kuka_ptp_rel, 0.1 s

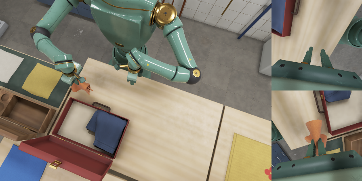R joints 82 23 -65 99 125 -138 35, 503 -90 172, 7 1 -100, 100 -5 7, 10. L joints 76 50 -65 139 123 -132 50, 377 188 156, 17 0 -99, -97 -17 -17, 28. Torso joints 284. Base. Camera 683 327 1060, -27 -11 -96, -38 93 0

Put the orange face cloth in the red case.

R: PTP_REL {A1 -0.51, A2 -1.20, A3 0.03, A4 -1.77, A5 -0.25, A6 -0.08, A7 -1.57}
R: GRIP(7.9)
L: PTP_REL {A1 -0.05, A2 0.03, A3 0.04, A4 -0.03, A5 -0.03, A6 0.02, A7 -0.08}
